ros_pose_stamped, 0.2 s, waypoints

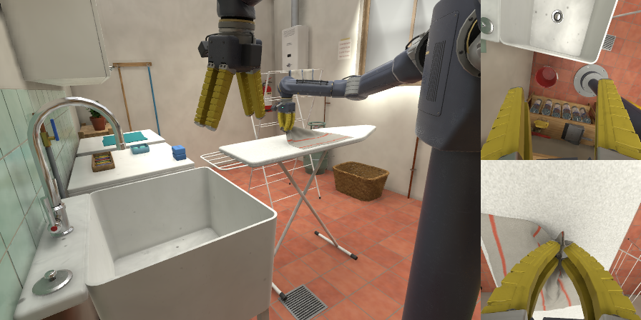R 580 -663 403, 3 -3 -100, 77 -63 4, 3. L 489 269 602, 15 -5 -99, -34 -94 0, 110. Camera 284 725 679, 37 -88 -30, -93 -37 -6
right_pose: {position: {x: 0.5796, y: -0.6627, z: 0.4027}, orientation: {x: 0.904, y: 0.427, z: 0.007, w: 0.018}}
right_gripper: {position: 0.0030}
left_pose: {position: {x: 0.4892, y: 0.2689, z: 0.6018}, orientation: {x: 0.982, y: -0.171, z: 0.077, w: 0.014}}
left_gripper: {position: 0.1102}

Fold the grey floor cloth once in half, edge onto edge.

right_pose: {position: {x: 0.5365, y: -0.6305, z: 0.4300}, orientation: {x: 0.903, y: 0.426, z: 0.022, w: 0.043}}
right_gripper: {position: 0.0021}
left_pose: {position: {x: 0.4891, y: 0.2690, z: 0.6018}, orientation: {x: 0.982, y: -0.174, z: 0.076, w: 0.014}}
